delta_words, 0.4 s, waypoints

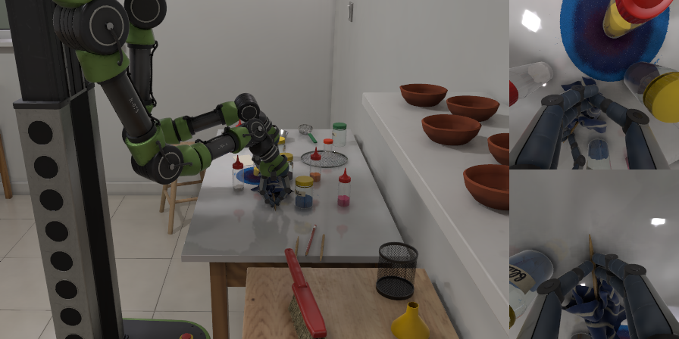R 54 711 1513, 0 100 0, -100 0 -3, 0, tips 0 -10 146, 12 6 147, -12 7 147. L 34 667 1670, 0 100 0, 89 0 46, 0, tips 0 2 141, 12 -3 143, -12 -7 145. Base. Camera 728, 0 37 93, 100 1 0

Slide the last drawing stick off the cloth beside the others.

R down 2 near 5 tipaway 0t500503499i500497499m500497499 L near 5 cw 1t500488494i500509496m500515493 B500500500
